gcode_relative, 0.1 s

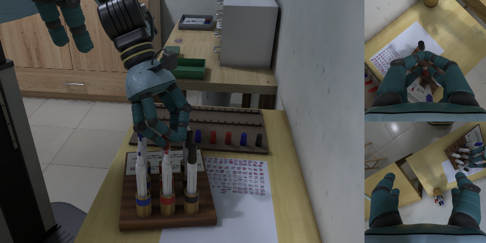R 535 -221 1137, 0 0 -100, 0 100 0, 112, tips 19 -66 131, 19 66 131, -19 66 131, -19 -66 131. L 540 16 920, 56 -17 -81, -28 -96 0, 0, tips 19 4 131, 19 -6 131, -19 -11 130, -19 12 130. Base. Camera 822 -383 1241, -47 72 -51, 84 55 0

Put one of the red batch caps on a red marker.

T1 G91 G1 X0.3 Y0.0 Z-0.2
T2 G91 G1 X0.1 Y0.1 Z1.2
T2 M100 (thumb) 0.0 10.6 3.0
T2 M100 (index) 0.0 -12.5 4.4
T2 M100 (middle) 0.0 -9.5 3.5
T2 M100 (ring) 0.0 9.0 3.5
